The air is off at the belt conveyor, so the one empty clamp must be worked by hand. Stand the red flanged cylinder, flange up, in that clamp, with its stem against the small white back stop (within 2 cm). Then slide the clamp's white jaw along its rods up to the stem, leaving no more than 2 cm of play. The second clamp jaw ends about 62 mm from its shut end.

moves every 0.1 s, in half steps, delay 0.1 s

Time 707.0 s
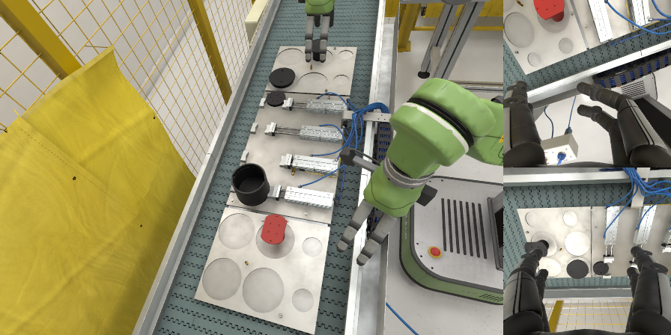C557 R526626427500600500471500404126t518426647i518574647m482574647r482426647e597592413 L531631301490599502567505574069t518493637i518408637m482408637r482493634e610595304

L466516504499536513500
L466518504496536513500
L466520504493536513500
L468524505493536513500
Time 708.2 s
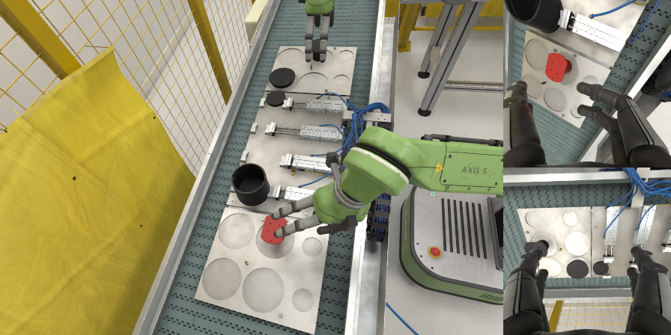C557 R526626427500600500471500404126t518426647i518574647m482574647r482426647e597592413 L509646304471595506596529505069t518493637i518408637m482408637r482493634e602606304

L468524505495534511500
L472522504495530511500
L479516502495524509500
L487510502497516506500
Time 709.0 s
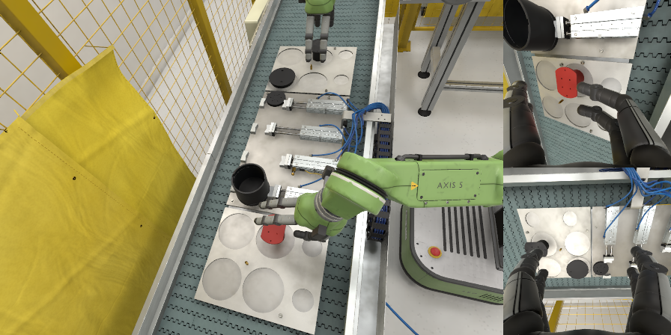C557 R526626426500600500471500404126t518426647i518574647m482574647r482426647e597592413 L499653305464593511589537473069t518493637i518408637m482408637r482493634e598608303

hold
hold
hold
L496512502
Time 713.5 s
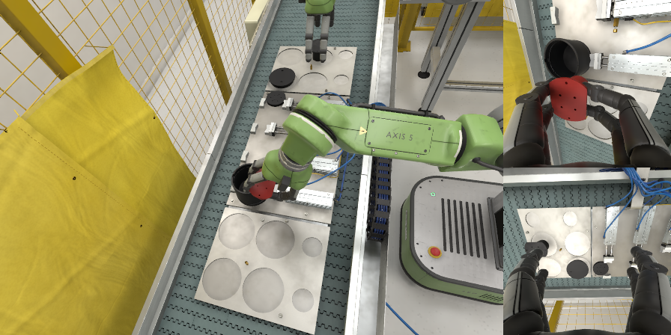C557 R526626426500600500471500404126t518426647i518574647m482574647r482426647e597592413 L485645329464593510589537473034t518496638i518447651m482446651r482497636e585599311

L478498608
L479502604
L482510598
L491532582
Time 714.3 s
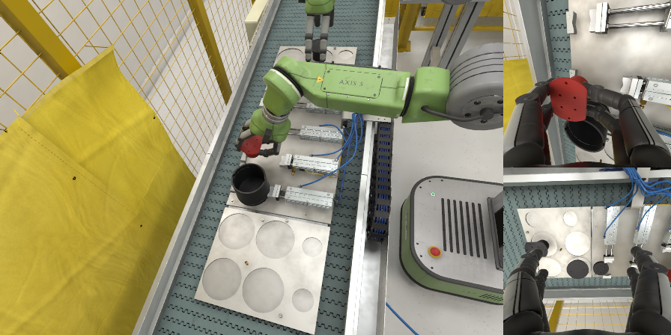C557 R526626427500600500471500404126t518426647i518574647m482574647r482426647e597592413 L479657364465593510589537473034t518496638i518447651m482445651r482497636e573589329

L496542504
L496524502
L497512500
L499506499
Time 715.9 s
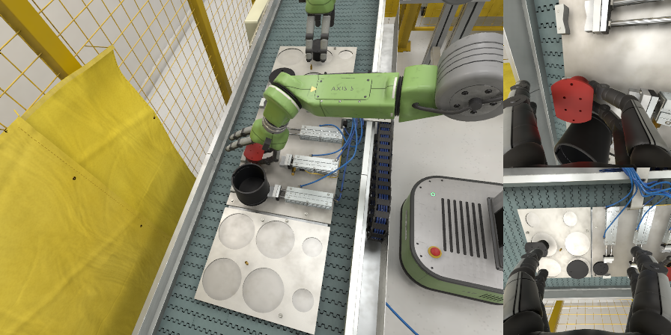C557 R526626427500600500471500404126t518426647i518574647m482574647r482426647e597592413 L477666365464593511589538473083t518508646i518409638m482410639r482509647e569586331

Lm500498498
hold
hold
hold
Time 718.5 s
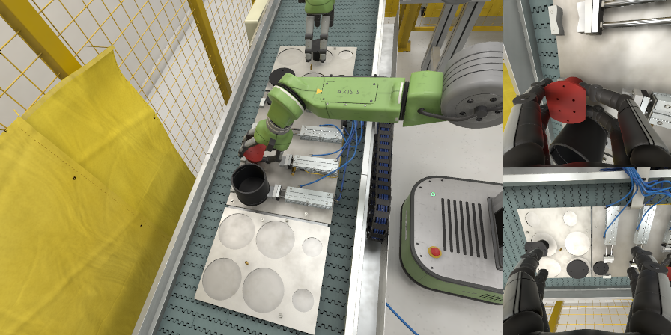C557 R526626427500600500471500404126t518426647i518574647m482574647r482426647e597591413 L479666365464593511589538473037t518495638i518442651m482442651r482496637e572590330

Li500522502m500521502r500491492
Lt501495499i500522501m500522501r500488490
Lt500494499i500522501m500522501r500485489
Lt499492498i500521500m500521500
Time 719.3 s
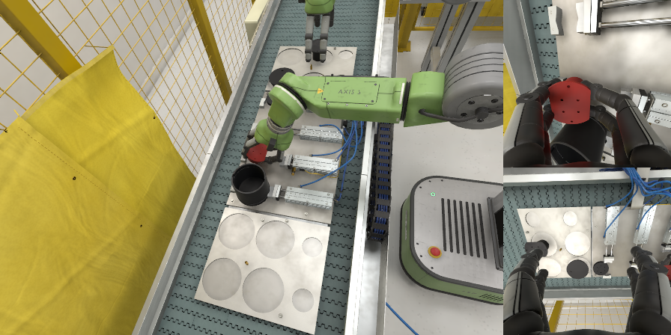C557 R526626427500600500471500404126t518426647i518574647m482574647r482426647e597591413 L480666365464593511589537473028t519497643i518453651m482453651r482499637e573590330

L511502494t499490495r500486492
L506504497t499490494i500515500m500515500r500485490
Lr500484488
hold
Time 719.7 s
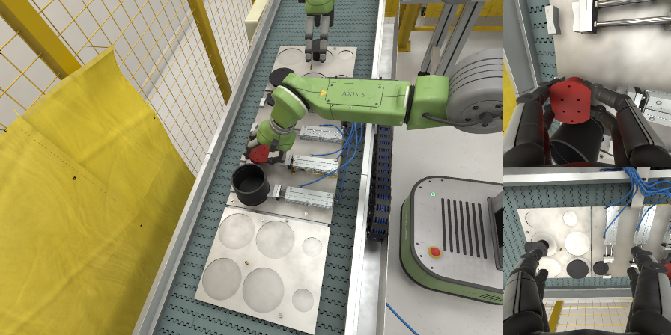C557 R526626427500600500471500404126t518426647i518574647m482574647r482426647e597591413 L481666364464593511589538473028t519497643i518454651m482454651r482499638e574592329

hold
R504498498
Lt500504502i500490500m500490500r500508506
Lt500507504i500492501m500492501r500511507
Lt500509505i500484498m500484498r500515508
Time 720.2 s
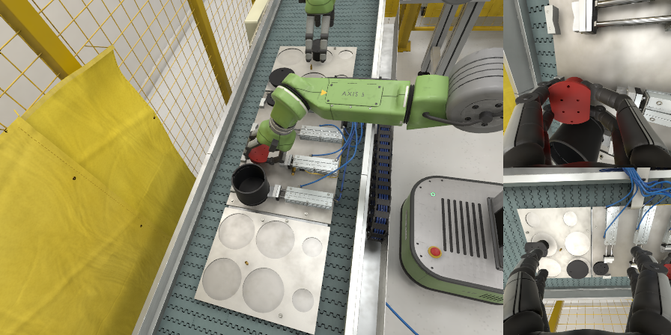C557 R526626427500600500471500404126t518426647i518574647m482574647r482426647e597592413 L481666364464593511589538473034t519499643i518449651m482449651r482501639e574592330

Lt500505503i500479495m500481496r500512506
Lt500499499m500483495r500504503
L504498498t500496497i500488496m500487496r500498500
Lt500496498i500492498m500491498r500495499
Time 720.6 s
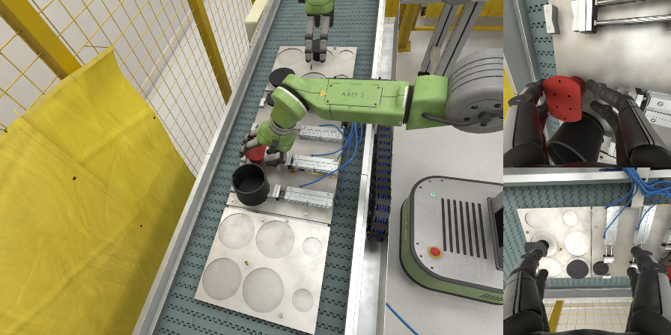C557 R526626427500600500471500404126t518426647i518574647m482574647r482426647e597592413 L481667364464593511589537473060t519504646i518428647m482430648r482513647e574592329

Lt500501500i500489496m500489496
Lt500504501i500487494m500485493r500497500
Lt499505502i500486493m500486492
Lt499504501i500490494r500499501
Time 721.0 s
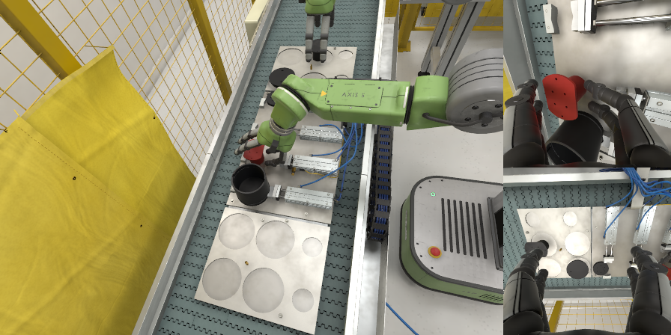C557 R526626427500600500471500404126t518426647i518574647m482574647r482426647e597592413 L481667364464593511589538473070t519503645i518418643m482417644r482509646e574592329

Lm500495496
Lt500502500i500498498m500493495
L504494498
L513486495
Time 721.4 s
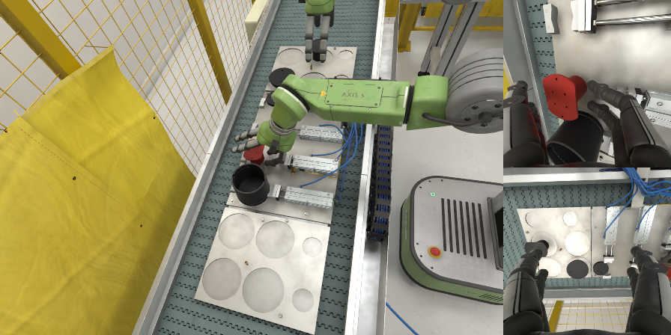C557 R526626427500600500471500404126t518426647i518574647m482574647r482426647e597592413 L481667364464593511589538473083t518507646i518408638m482409639r482508647e574592329

L525476493m500497497
L549470486498500496500e538536486
L567472481498500493500
L566490479498500493500m500496497
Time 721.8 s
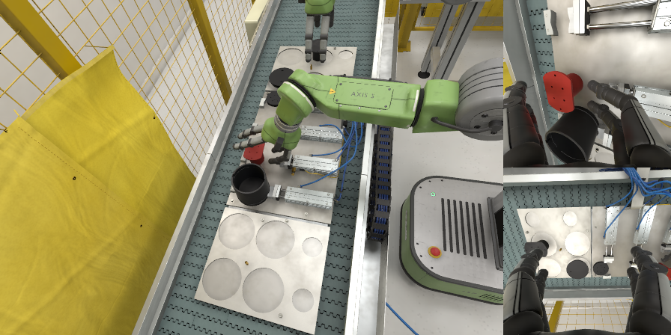C557 R526626427500600500471500404126t518426647i518574647m482574647r482426647e597592413 L488662362465593510589536473084t518508646i518408637m482407637r482508647e583600326

L552510483498500493500
L527520492
L506520500m500499499
L492512503
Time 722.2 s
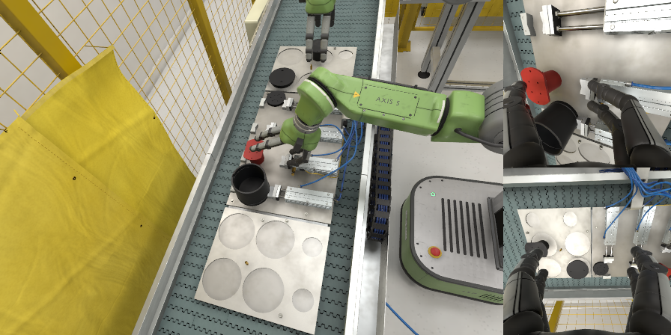C557 R526626426500600500471500404126t518426647i518574647m482574647r482426647e597592413 L496664359468594510590533473084t518508646i518408637m482403634r482508647e588603325

L486508503m500502501
L482508505t500502501m500504502
L478510506
L475510507r500496501
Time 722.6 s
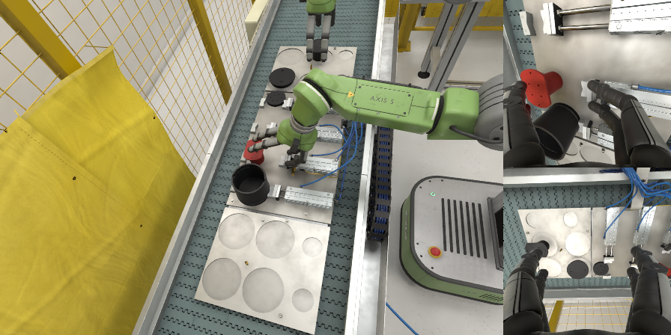C557 R527626426500600500471500404126t518426647i518574647m482574647r482426647e597592413 L494664360469595509591533473084t518508646i518408637m482406636r482510647e585601326

L471512508t501498499r500493500
L468514508t501495498r500489499
L468516508t501492497
L468516508
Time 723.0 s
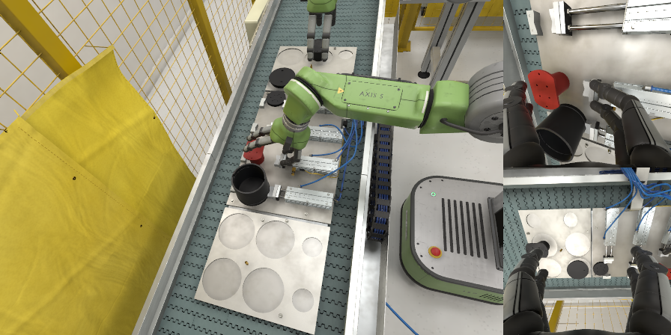C557 R527626426500600500471500404126t518426647i518574647m482574647r482426647e597591413 L490664361470595508591532473087t519510647i518408637m482408637r482512648e578596328

L465516508
L464516510
L465514508
L471514508
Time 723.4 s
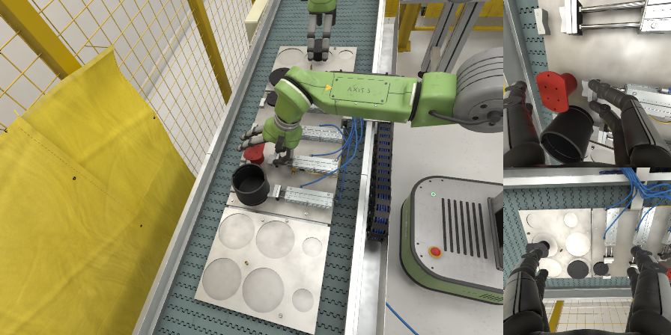C557 R527626426500600500471500404126t518426647i518574647m482574647r482426647e597591413 L485664363470595508591531473085t519508647i518408637m482408637r482511648e573590330

L475514507
hold
hold
L493512502t498503501r500499499
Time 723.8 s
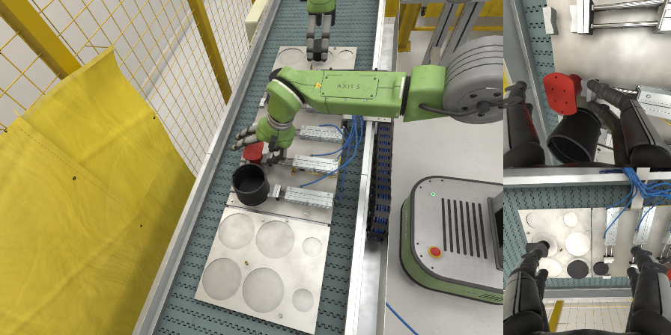C557 R527626427500600500471500404126t518426647i518574647m482574647r482426647e597591413 L482664364470595508591531473083t519506646i518408637m482408637r482508647e571588331

Lr500501499
Lt499505502r500503499
Lt500506503r500502500
Lt501509504
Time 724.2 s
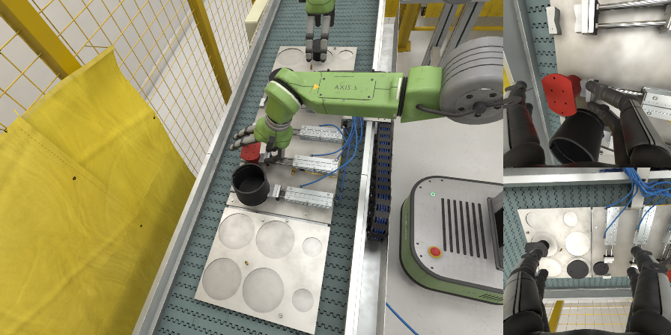C557 R526626427500600500471500404126t518426647i518574647m482574647r482426647e597592413 L481664364469595509591532473081t518505645i518408637m482408637r482508646e570588331

R503498500 L506508497t501525503i500527511m500526511r500520502
L510504495t501542500i500553510m500553510r500537500
L517496494t500546498i500543507m500543507r500547497
L528476491t500539496i500519500m500519500r500544496
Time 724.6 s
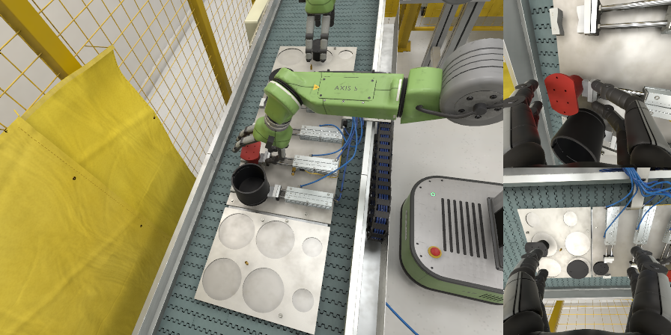C557 R526626427500600500471500404126t518426647i518574647m482574647r482426647e597592413 L481663364468594510590534473079t519533647i518438647m482438647r482530647e572590330

L541456486t500518500i500501500m500502500r500521499
L542430487t500511502i500489500m500489500r500510501
L545420487i500487500m500487500r500504503
L538434489r500502502
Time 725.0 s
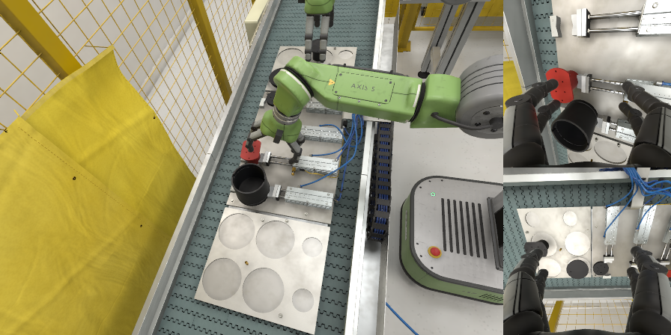C557 R526626427500600500471500404126t518426647i518574647m482574647r482426647e597592413 L488653362468594510590533473102t519561646i518444647m482444647r482562645e581595327

L527454492
L514476497
hold
hold
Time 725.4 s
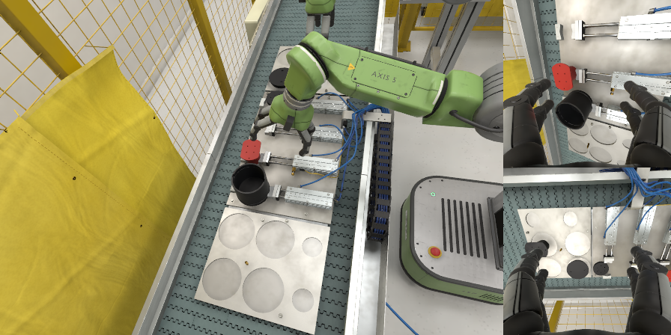C557 R526626427500600500471500404126t518426647i518574647m482574647r482426647e597591413 L493644361468594510590533473109t519563646i518438647m482437647r482563647e584595326

hold
hold
hold
hold
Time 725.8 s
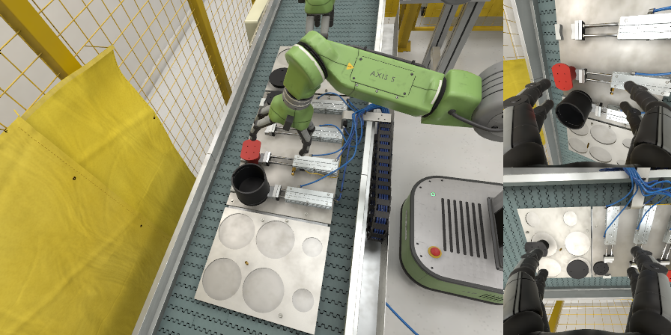C557 R526626427500600500471500404126t518426647i518574647m482574647r482426647e597592413 L492645361469595510591533473109t519563646i518438647m482437647r482563647e584595326

hold
hold
hold
hold
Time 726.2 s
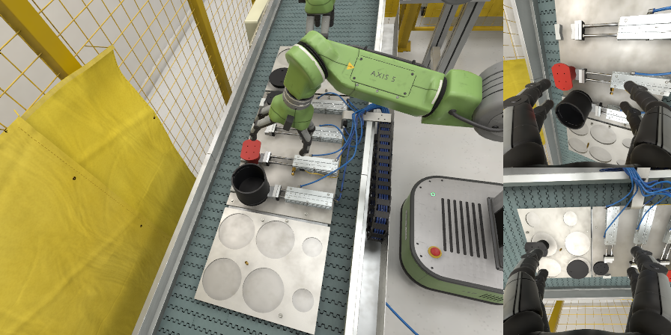C557 R526626427500600500471500404126t518426647i518574647m482574647r482426647e597592413 L492645361469595510591533473109t519563646i518438647m482437647r482563647e584595326

hold
hold
hold
hold
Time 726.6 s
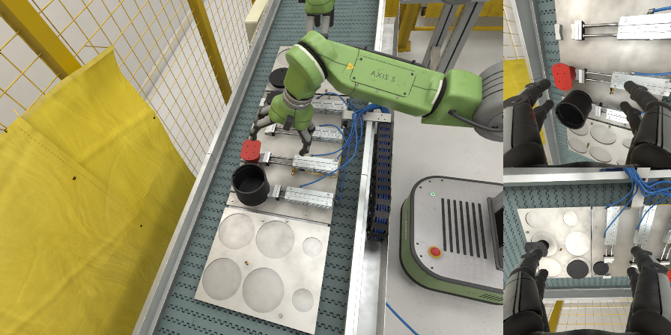C557 R526626427500600500471500404126t518426647i518574647m482574647r482426647e597592413 L492645361469595510591533473109t519563646i518438647m482437647r482563647e584595326

done
